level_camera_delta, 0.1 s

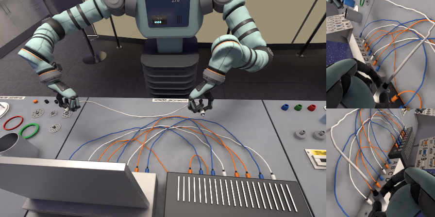R -372 431 380, -28 90 -35, 93 16 -32, 3, tips 15 28 90, 15 49 91, 6 38 52. L 107 428 346, 22 89 -39, 97 -18 14, 2, tips 14 -28 90, 17 -49 91, 5 -38 53. Base. Camera 634, -4 75 65, 100 6 0

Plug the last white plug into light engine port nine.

R502497480501493501497t501510495i502491495m500500500 L483497481500506499498t502491496i500509495m500500501
